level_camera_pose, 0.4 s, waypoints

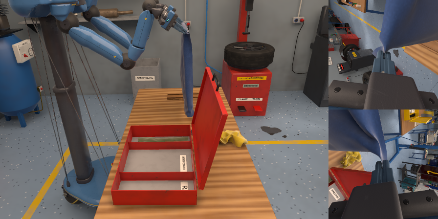R 98 247 1411, 81 59 -2, 59 -81 -2, 2. L 104 249 1745, 81 59 -2, -59 81 2, 2. Base. Camera 834, -2 45 89, 100 4 0
R525562603581559498559419498002 L526562686581559498441581502002 B500500500

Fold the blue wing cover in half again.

R525562603581559498559419498003 L526562686581559498441581502004
